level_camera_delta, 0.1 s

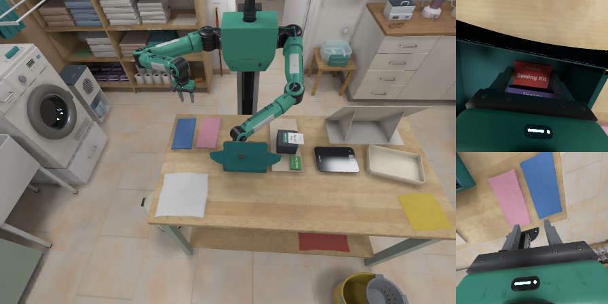R -266 846 970, 0 100 0, -98 0 21, 50. L 8 1088 695, -1 98 -21, -100 0 7, 82. Base. Camera 1988, -4 81 58, 100 5 0

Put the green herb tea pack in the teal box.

R500500500 L499480503 B500500500
